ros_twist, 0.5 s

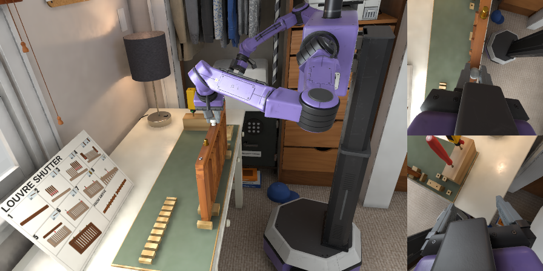R 531 -211 202, 32 50 -80, 76 -64 -10, 94. L 382 388 287, 9 -42 -90, -97 -22 0, 24. Base. Camera 5 1208 746, 40 -77 -50, -91 -41 -9

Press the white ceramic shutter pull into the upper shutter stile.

right_twist: {linear: {x: 0.000, y: 0.000, z: 0.000}, angular: {x: 0.00, y: 0.00, z: 0.00}}
right_gripper: {position: 0.094}
left_twist: {linear: {x: -0.001, y: 0.000, z: 0.006}, angular: {x: -0.01, y: 0.01, z: 0.00}}
left_gripper: {position: 0.037}
cmd_vel: {linear: {x: 0.000, y: 0.000}, angular: {z: 0.000}}
